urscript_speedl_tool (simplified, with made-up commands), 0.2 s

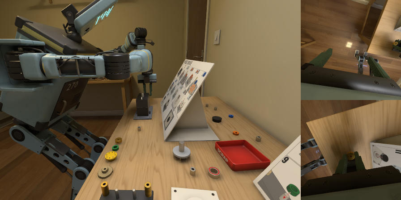R -25 229 842, 0 100 0, 100 0 -6, 23. L -63 49 1125, 0 100 0, -5 0 -100, 110. Base. Camera 297, -1 30 95, 100 5 0

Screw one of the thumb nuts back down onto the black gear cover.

right: speedl(in_tool([-0.002, 0.002, -0.156, 0.00, 0.00, 0.00]), a=5)
right: rq_move(215)
left: speedl(in_tool([0.000, 0.000, 0.000, 0.00, 0.00, 0.00]), a=5)
left: rq_move(0)
set_base([0.000, 0.000, 0.00])
